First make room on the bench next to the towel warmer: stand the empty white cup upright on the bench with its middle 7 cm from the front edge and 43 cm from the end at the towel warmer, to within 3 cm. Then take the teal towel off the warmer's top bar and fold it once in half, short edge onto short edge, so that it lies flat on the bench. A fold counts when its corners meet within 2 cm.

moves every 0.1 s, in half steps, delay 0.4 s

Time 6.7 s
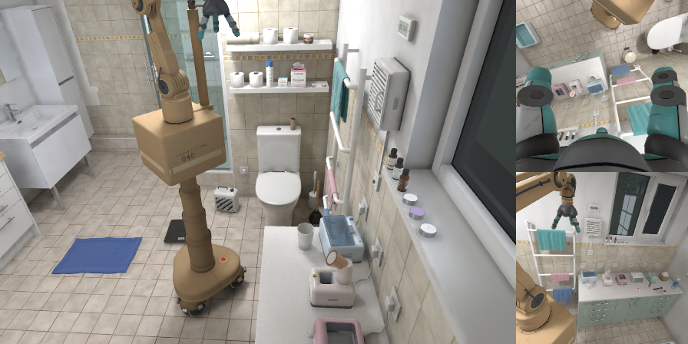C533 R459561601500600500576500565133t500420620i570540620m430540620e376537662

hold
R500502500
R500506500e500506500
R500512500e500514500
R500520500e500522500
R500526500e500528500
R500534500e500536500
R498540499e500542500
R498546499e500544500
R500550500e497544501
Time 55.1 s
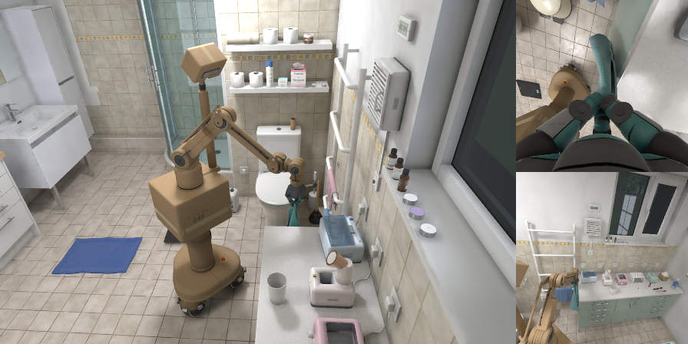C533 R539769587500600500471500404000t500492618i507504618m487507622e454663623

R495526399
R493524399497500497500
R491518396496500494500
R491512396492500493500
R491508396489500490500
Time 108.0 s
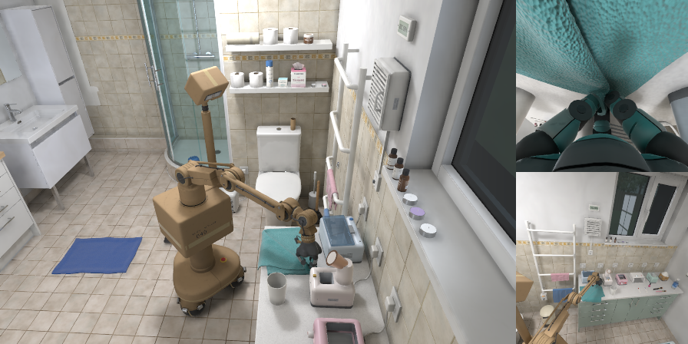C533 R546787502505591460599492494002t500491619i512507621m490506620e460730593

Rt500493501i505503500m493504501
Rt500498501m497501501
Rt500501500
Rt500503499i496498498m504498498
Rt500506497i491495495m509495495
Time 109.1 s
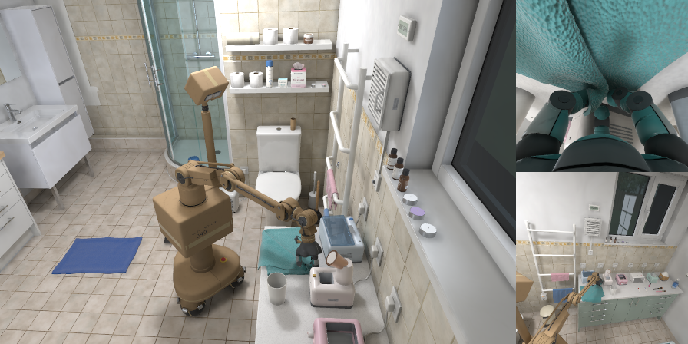C533 R546787502505591460599492494015t500481617i515509616m485509616e460730593

R495444503503498497500
R484446503506498494500t500498500i503501500m498501500
R453448508518496485500t500495500i505503500m495503500
R422452515528492478500t500491500i508505500m492505500
R397456519537490470500t500490500i509505500m490506500
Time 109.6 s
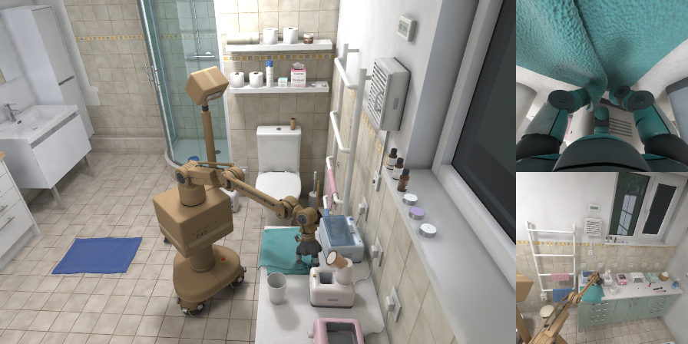C533 R547783502506591460599491494024t500477619i519511619m480511619e460729593

R388466523537488464500i507504501
R381476523535488457500
R377484523530490451500
R377494523523492447500
R377504523518494443500
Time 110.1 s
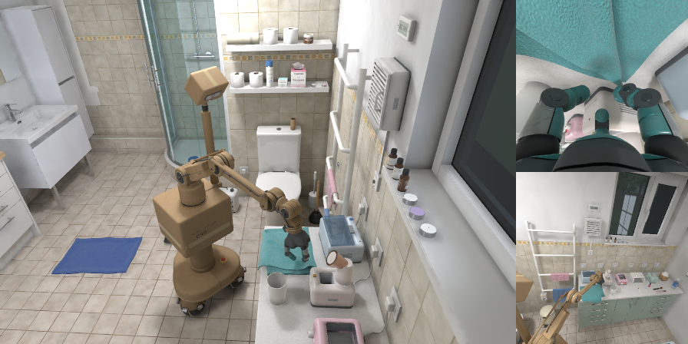C533 R530770505525595480596474496043t500467619i527516619m473516619e441700595

R379516524511498440500
R381526523505500439500
R383534523497504438500
R388542521492506441500
R410558519491506451500
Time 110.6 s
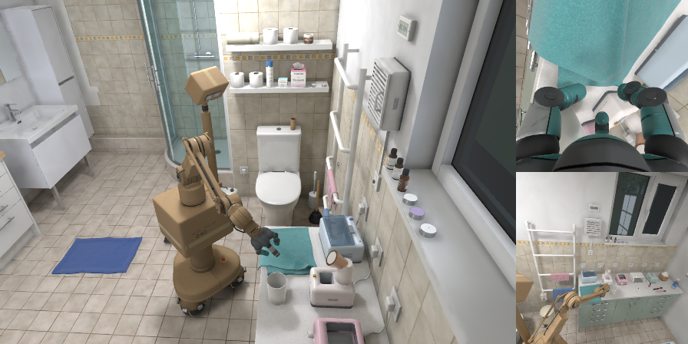C533 R503768511561579500579439494049t500465619i530517620m469518619e422686598

R437574513492504466500
R468586507495502482500
R491590503498500493500
R504580501
R504560501
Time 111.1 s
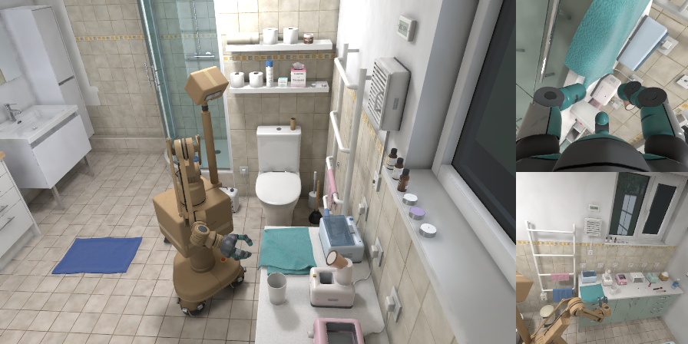C533 R474779517593536494536407496050t500465619i530517620m469518619e407690587

R502532501
hold
hold
hold
R511498499500500494500t500496500i504502500m497502501
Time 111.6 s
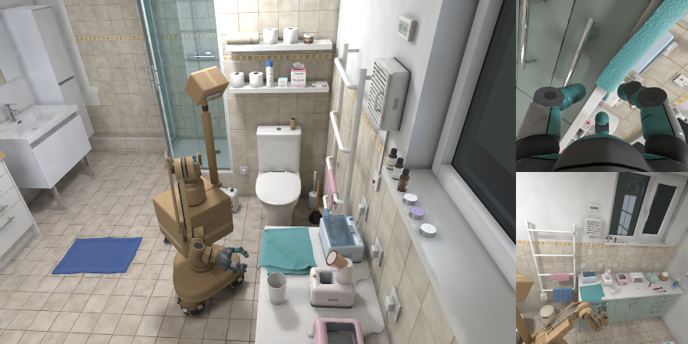C533 R472797518595530492530405498050t500465619i530517620m469518619e409702577

R523498499499500485500t500493500i507504500m494503501
R530498497498500480500t500490500i509505500m492505500
R528498498500500481500t500489500i510506500m490506500
R528496498499500483500t500489500i510506500m490506500
R528498498499500483500t500492500
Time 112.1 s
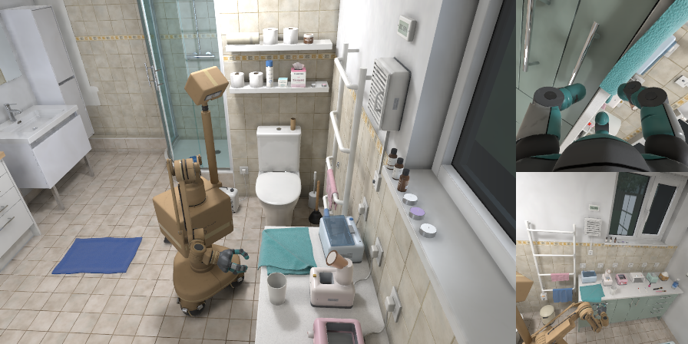C533 R473798518595529493529404498051t500464619i531518620m469518619e409704576

R528496498498500487500m495503500
R525496500499500489500
R525494500
R523496499
R523494499
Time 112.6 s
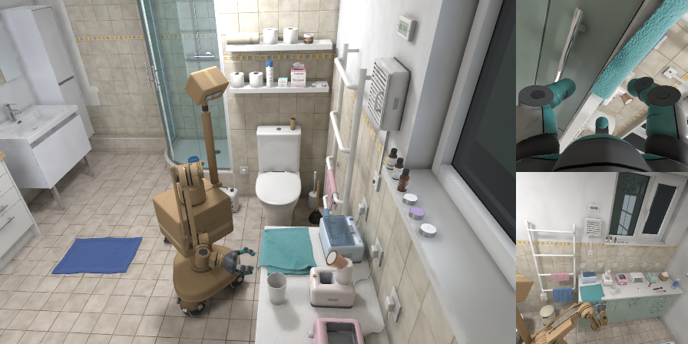C533 R481798517599512492512401499081t500448620i544525620m456525620e414712572

R523494499
R523494499
R521494499t500502500i498499500m501499500
R513492500t500505500i496497500m504498500
R502492501
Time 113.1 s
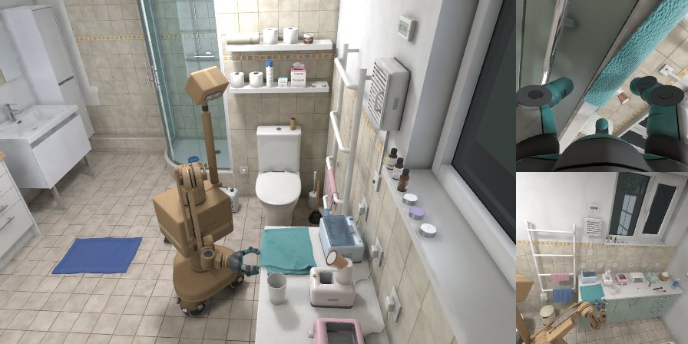C533 R487797517599509492509400499084t500447620i545526620m454526620e417713572

R496492501t500505500i496497500m504497500
R494494500t500505500i495497500m505497500
R494494500t500505500i495497500
R491494501t500505500i495497500m505497500
R491494501t500505500i495497500m505497500
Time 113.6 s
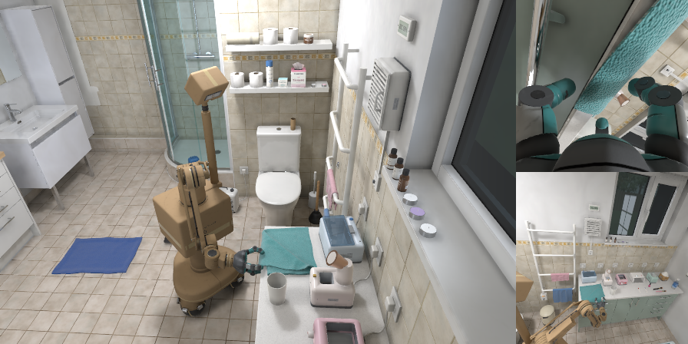C533 R491795517599509492509400499077t500452620i542524620m457525620e419712574

R489494501t500505500i495497500m505497500
R492496499t500505500i495497500m505497500
R494498500t500505500i495497500m505497500
R496498501t500505500i495497500m505497500
R496498501t500505500i495497500m505497500
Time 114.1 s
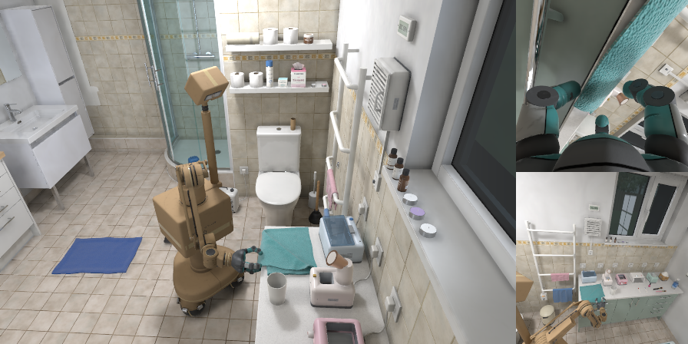C533 R489794517599509492509400499063t500458620i536521620m463522620e418711574

Rt500505500i495497500m505497500
Rt500505500i495497500m505497500
Rt500505500i495497500m505497500
Rt500505500i494497500m505497500
Rt500505500i494497499m505497499
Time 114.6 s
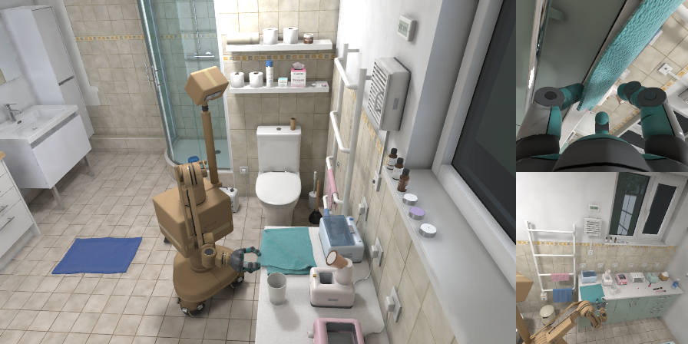C533 R488793517599509492509400499048t500466620i529517620m469518620e417710574

Rt500505500i494497499m506497499
Rt500506500i493496502m505497500
Rt500506500m505497500
Rt500506500i493496501m506497503
Rt500506500i494496499m506496502
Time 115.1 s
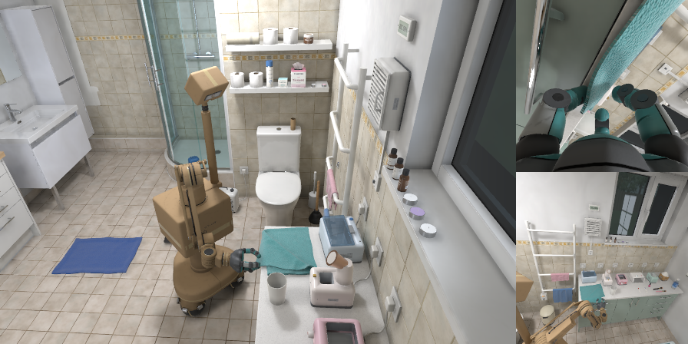C533 R488793517599509492509400499033t500473620i522513620m476514620e417710574

Rt500506500m507496500
Rt500506500i496498498
Rt500506500m505497498
Rt500506498i498499499
Rt500506498
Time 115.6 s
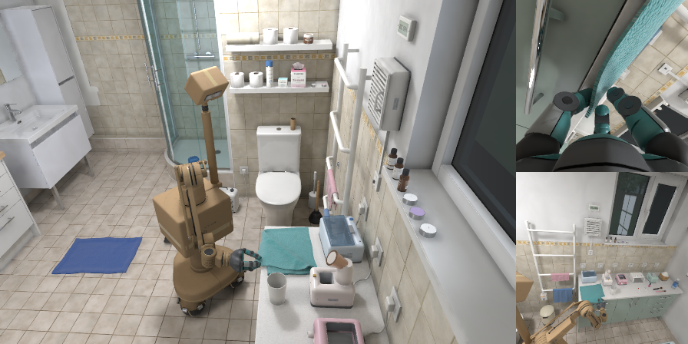C533 R488793517599509492509400499018t500481620i516509623m482511623e417710574

Rt500505497
Rt500501499
Ri503502501
Rt500502499i502501501m499501500
Rt500510494i490494494m511494493
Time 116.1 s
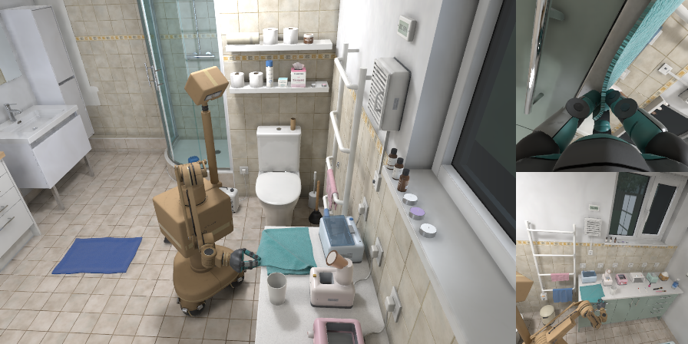C533 R488793517599509492509400499006t500488620i512507621m487507622e417710574

Rt500518487i479488483m520488483
Rt500522483i474485475m526485475
Rt500522483
Rt500524481i475485474m525486474
hold
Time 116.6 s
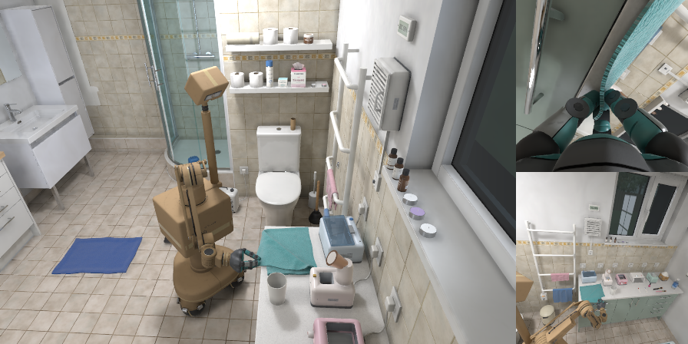C533 R488793517599509492509400499003t500488620i511506621m489506621e417710574

Rt500524480
Rm525486474
hold
hold
hold
hold
hold
hold
hold
hold
hold
hold
hold
hold
hold
hold
hold
hold
hold
hold
hold
hold
hold
Rm525486474
hold
hold
hold
hold
hold
hold
hold
Ri475486474
hold
hold
hold
hold
hold
hold
hold
hold
hold
hold
hold
hold
hold
hold
hold
hold
hold
hold
hold
hold
hold
Rm525486474
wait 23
Rm525486474
hold
hold
hold
hold
hold
hold
hold
hold
hold
hold
hold
hold
hold
hold
hold
hold
hold
hold
Rm525486474
hold
hold
hold
hold
hold
hold
hold
hold
hold
hold
hold
hold
hold
hold
hold
hold
hold
hold
hold
hold
hold
hold
Rm525486474
hold
hold
hold
hold
hold
hold
hold
hold
hold
R511474510498500514500
R523448520495498528500
R533428527495498536500
R536428526493498540500
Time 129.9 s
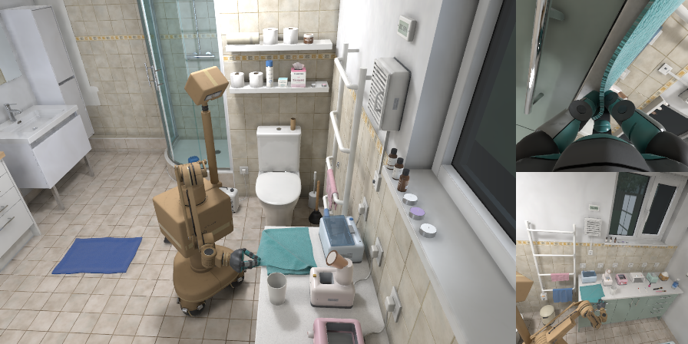C533 R488793517599509492509400499001t500489620i510506620m490506620e417710574

R538428527488496542500
R538428531484494543500
R543432535475492546500m525486474
R547436538467488550500
R548442541461486550500
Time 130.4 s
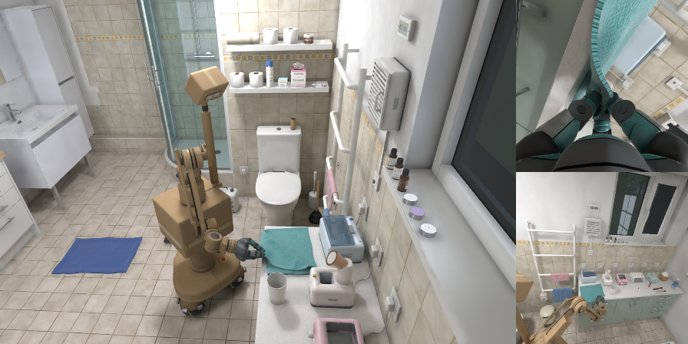C533 R495780522593535493535407504001t500489620i510506620m490506620e417688593

R548446541458484552500
R552452542456480551500m525486474
R555460543458474552500
R559476546463468551500
R562488547469464551500
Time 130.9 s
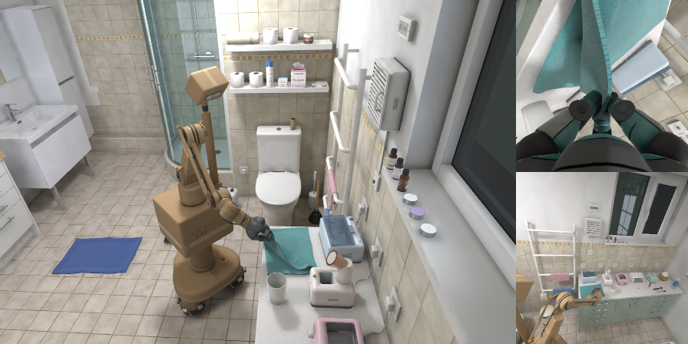C533 R505765529574566489566430527001t500489620i509505620m491505620e417676612

R564498550471460550500
R566504551474458548500
R563512552476456547500
R564520550481456546500
R560532549485456541500
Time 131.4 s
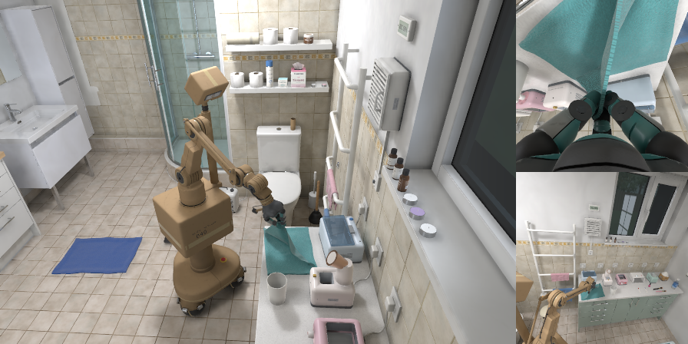C533 R519757540542588477576479561001t500489620i509505620m491505620e422673622

R557542546488458536500
R552550542492460531500
R548554539495462528500
R541554530499470523500
R529550522499478516500
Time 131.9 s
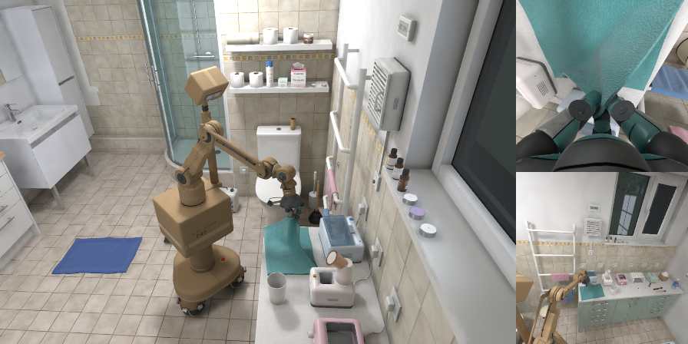C533 R535761553514595471547520586001t500488620i509505620m491505620e438681623

R521546513499484510500
R516540509500488506500
R511538506501490504500
R510538503499492502500
R508538502499494502500
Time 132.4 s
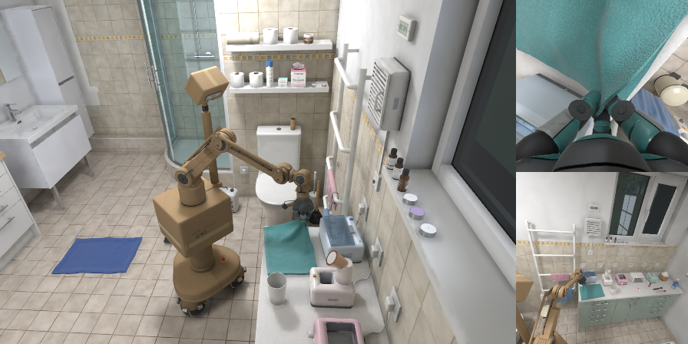C533 R546774561501595469514530594001t500488620i509505619m491505620e452691622

R508534502499494502500
R504520501
R502506501
hold
hold
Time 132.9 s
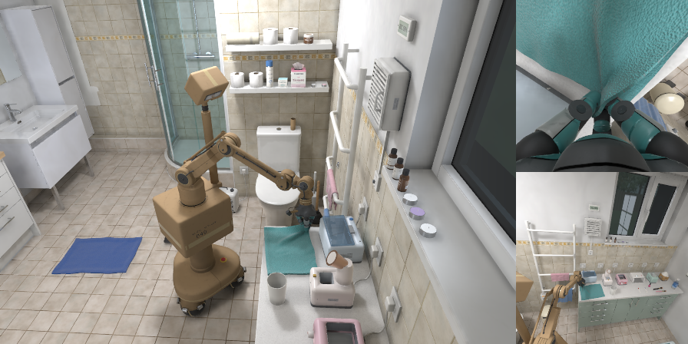C533 R550785563500595469505531595001t500488620i509505619m491505620e457697621

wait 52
Rt500523481m524486474
Rt500518486i482490483m517490485
Rt500505494i496498494m504497494
Rt500491499i509505500m494503498
Rt500490500i514508502m488507501
Rt500487500i513507500m486508500
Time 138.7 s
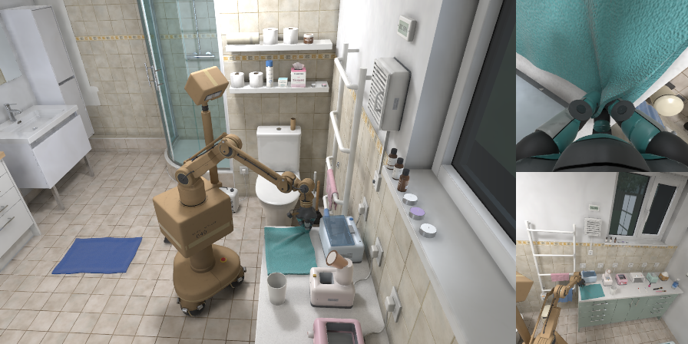C533 R550787563500595469503531595001t500488620i509505620m491505619e458698621

Rt500492500i508505500m490506500
Rt500498500i502501500m497502500
hold
hold
hold
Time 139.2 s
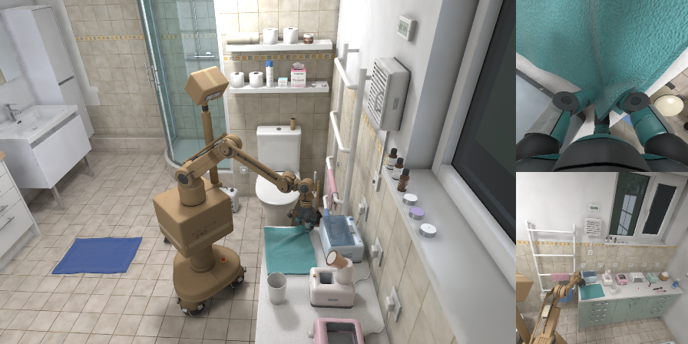C533 R550787563500595469503531595021t500478620i518511620m482510619e458698621

hold
R498482506
R498462512
R497452516
R497452516
R494452513502502501500
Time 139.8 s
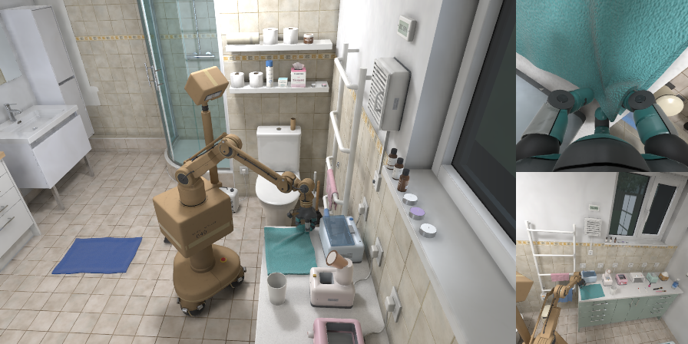C533 R550787563500595469503531595027t500476620i521512620m479512620e458698621

R486446510504504499500
R468434500509510497500
R450420492514516496500t500498500i501501500m499501500
R435416481516522495500t500495500i504503500m496502500
R427422472516524495500t500492500i507504500m493504500
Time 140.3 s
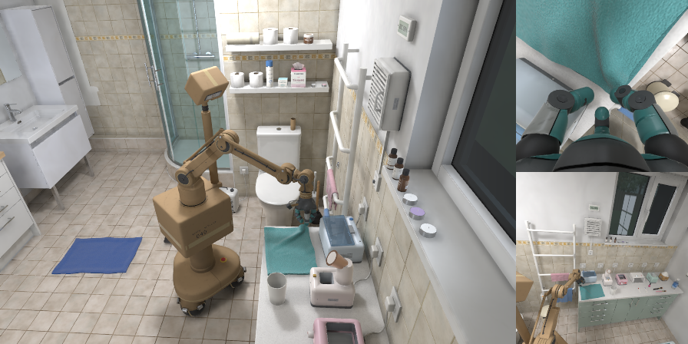C533 R549775567500595469504530595026t500476620i520512620m479512619e455693623

R419430459516528497500t500490500i510506500m491505500
R412436448516530497500t500489500i511506500m489506500
R409442443516532497500t500488500i511506500m489506500
R407444443515532499500t500488500i511506500m489507500
R409444443515530499500t500488500i511506500m489506500
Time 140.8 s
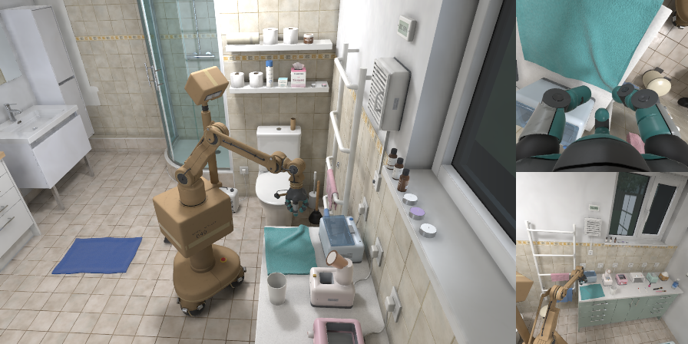C533 R535756563500598481521518596036t500471620i524514620m475514619e442683624

R413446445513530498500t500491500i509505500m491505500
R427456453511524499500
R448468466509518499500
R474482483
R489494494502504501500
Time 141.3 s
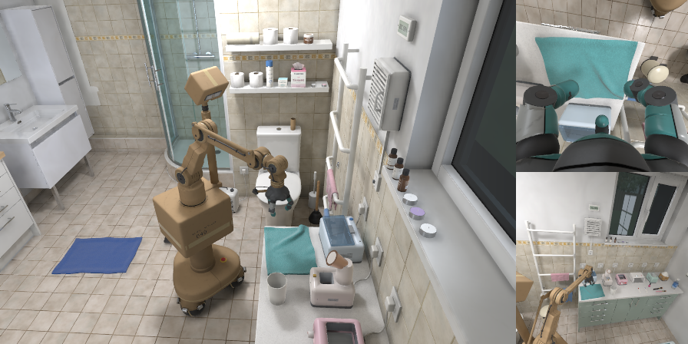C533 R512741549500600495547504588071t500453620i539523620m461523619e429677621

hold
hold
hold
hold
hold
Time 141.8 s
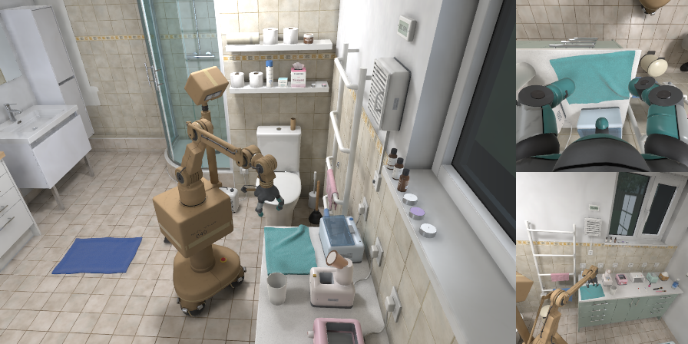C533 R502735543500600501557500582079t500450620i543525620m457525619e424675619

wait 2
R518520514500524500500t500504500i497498500m503498500
R535542528500550500500t500507500i494496500m506497500
R549558537500570500500t500510500i491495500m509495500
R550562539500578500500t500511500i490494500m510494500
R552566540500580500500t500503499i497498499m503498499
R554568542500580500500t500510497i488493496m511493496
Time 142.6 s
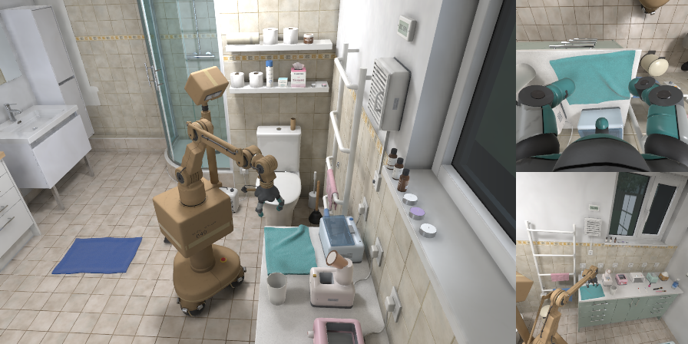C533 R503737544500600501561500579078t500450620i543525620m457525619e425675619

R554566541500582500500t500503500i498499500m501499500
R554566541500582500500t500503501i498499501m502499501
R554566542501580498500t500504499i494497498m506497499
R550566539501578498500t500500501i500500501m499500501
R543566529500562500500m500500501
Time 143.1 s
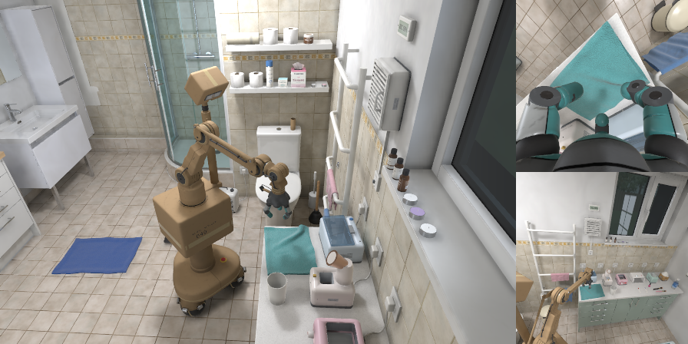C533 R518755555500600500599500517051t500464618i531518618m469518618e434680619

R537564516500542500500t500498501
R527562502500522500500
R521558494
R516546490
R513530492
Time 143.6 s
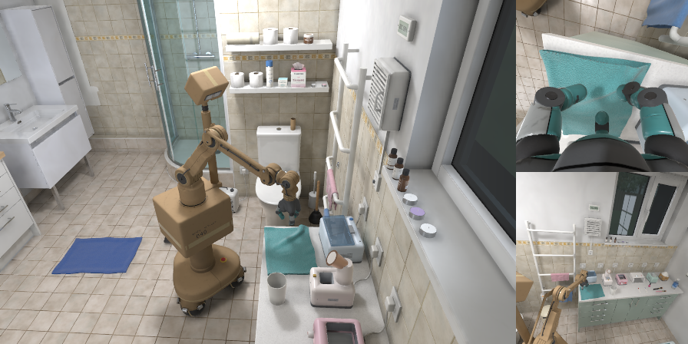C533 R530770563500600500591500458047t500466620i529517619m470517619e442685618

R513520494
R513516494
R515516492
R514514490
R516508490
